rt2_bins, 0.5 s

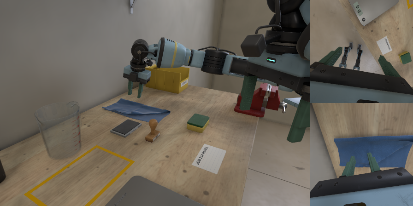R 580 -647 79, 10 -15 -98, -81 56 -17, 37. L 429 -59 238, 0 0 -100, 0 -100 0, 110. Camera 718 202 403, -24 -88 -40, -97 26 2

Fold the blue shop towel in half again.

0 100 126 117 151 144 65 170 128 128 128 128 128 128 0
